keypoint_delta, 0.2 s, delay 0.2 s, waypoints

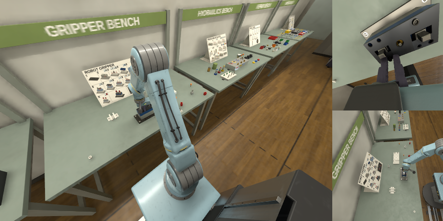R -170 569 537, 0 100 0, 92 0 38, 12. Base. Camera 666, 0 73 68, 100 0 0

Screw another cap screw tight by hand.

R501500498514500491488500510 B500500500
